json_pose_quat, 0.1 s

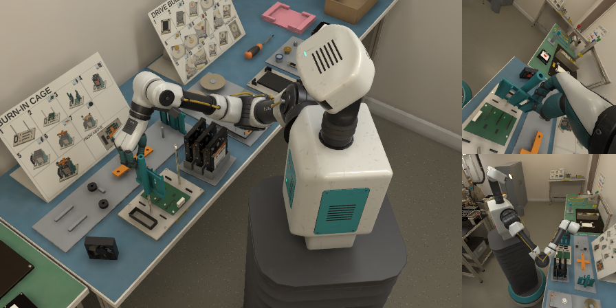R 444 -285 1066, 1 4 -100, 63 78 4, 3, tips 16 36 124, 24 55 125, 8 54 126, -10 42 56, -22 42 51. Base. Camera 259 680 2154, -6 -67 -74, -100 8 1
{"arm": {"position": [0.444, -0.285, 1.066], "rotation": [0.004, -0.334, -0.942, -0.021], "gripper": 0.003, "thumb": [0.016, 0.036, 0.124], "index": [0.024, 0.055, 0.125], "middle": [0.008, 0.054, 0.126], "ring": [-0.010, 0.042, 0.056], "little": [-0.022, 0.042, 0.051]}, "base": [0.000, 0.000, 0.000]}

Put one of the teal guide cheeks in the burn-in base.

{"arm": {"position": [0.445, -0.285, 1.023], "rotation": [0.003, -0.334, -0.942, -0.021], "gripper": 0.000, "thumb": [0.019, 0.060, 0.114], "index": [0.021, 0.044, 0.121], "middle": [0.006, 0.043, 0.120], "ring": [-0.011, 0.042, 0.057], "little": [-0.021, 0.041, 0.052]}}
